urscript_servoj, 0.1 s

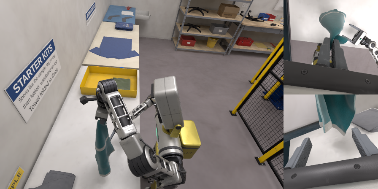R joints -2 55 -34 117 142 -26 -103, 355 -86 982, 37 93 -7, 93 -37 0, 80. L joints 143 12 -97 63 129 -111 51, 402 50 1407, 15 -1 -99, -9 -100 -1, 6. Torso joints 488. Base. Camera 295 496 2010, -9 -72 -68, -99 3 11
servoj([-0.0282, 0.9559, -0.6021, 2.0497, 2.4759, -0.4564, -1.8011]) # right
rq_move(69) # right
servoj([2.4968, 0.2029, -1.6910, 1.1031, 2.2526, -1.9312, 0.8890]) # left
rq_move(242) # left
set_torso([0.488])
set_base([0.000, 0.000, 0.0000])

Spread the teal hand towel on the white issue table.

servoj([-0.0290, 0.9560, -0.6015, 2.0501, 2.4759, -0.4565, -1.8015]) # right
rq_move(238) # left
set_base([0.000, 0.000, 0.0005])
